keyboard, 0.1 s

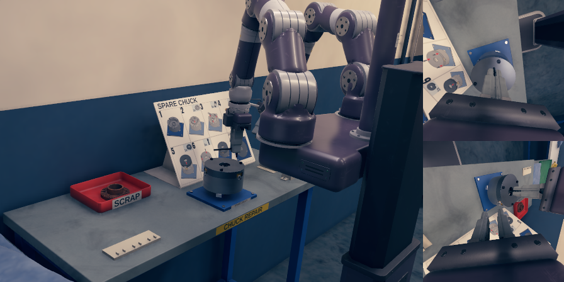R 193 436 1483, -48 71 -52, -48 -71 -52, 21. L 110 455 1369, 0 100 0, 37 0 -93, 4. Base. Camera 616, 2 30 95, 100 -7 0

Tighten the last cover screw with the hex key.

L> d4 f1 s1 q7 x4
